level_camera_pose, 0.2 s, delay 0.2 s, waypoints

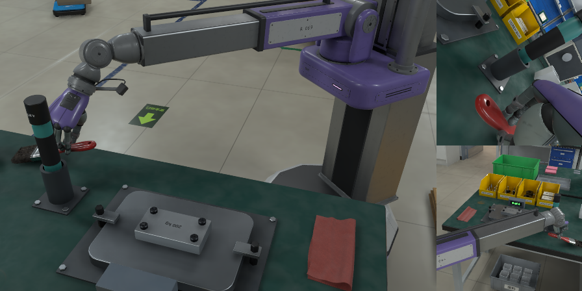R -358 573 844, -27 96 8, -30 -1 -95, 16, tips 14 30 121, 24 62 123, 6 59 122, -8 28 65, -17 31 57. Camera 1425, 0 56 83, 100 -1 0
R410643461473596508470499405016t500500500i500500500m500500500r500500500l500500500

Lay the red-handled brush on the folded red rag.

R412641462473596508470500405001t503520493i498487497m500495498r500501498l500500501
